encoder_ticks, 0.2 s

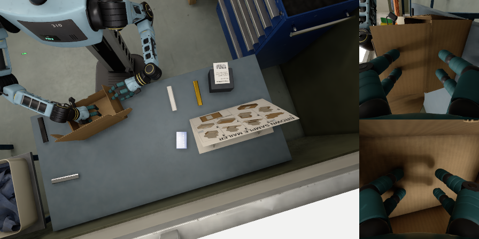R joints 51 20 -72 95 -115 85 131, 397 18 26, -11 24 -96, -42 87 26, 48, tips 19 -31 131, 19 33 131, -19 32 131, -19 -32 131. L joints -39 11 23 133 92 -76 -78, 313 170 111, 42 -85 -32, -13 29 -95, 60, tips 18 38 131, 19 -38 131, -19 -39 131, -19 38 131. Torso joints 704. Base. Camera 570 475 1110, -13 0 -99, 2 100 0
2623,2280,1234,3126,741,3011,3538,48,19,-31,131,19,33,131,-19,32,131,-19,-32,131,1601,2178,2306,3556,3089,1187,1166,60,18,38,131,19,-38,131,-19,-39,131,-19,38,131,704,0,0,2048

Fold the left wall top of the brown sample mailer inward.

2617,2283,1234,3120,742,3001,3528,57,18,-40,132,19,33,131,-19,33,131,-19,-38,132,1623,2215,2246,3601,2956,1210,1277,60,18,38,131,19,-38,131,-19,-39,131,-19,38,131,703,0,0,2048
